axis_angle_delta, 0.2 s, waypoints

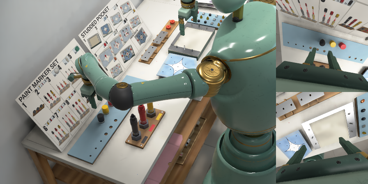R 466 -242 143, 0 0 -100, 0 -100 0, 110. L 541 386 136, -1 0 -100, 17 -99 0, 39. Base. Camera -441 1212 1379, 48 -54 -69, -81 -58 -11

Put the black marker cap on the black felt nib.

right position: 0.0 0.0 0.0
left position: 0.2 0.1 -3.6; rotation: 0.19 -0.98 -0.02 0.6
base: 0.0 0.0 0.0
